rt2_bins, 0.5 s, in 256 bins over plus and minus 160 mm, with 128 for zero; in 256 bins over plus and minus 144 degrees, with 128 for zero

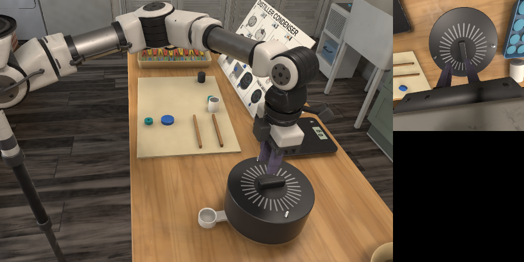R 795 -152 157, 0 0 -100, 13 -99 0, 30. Base. Camera 560 -614 632, 12 77 -63, 99 -12 5

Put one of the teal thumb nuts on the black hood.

0 75 197 131 128 128 161 156 128 128 128
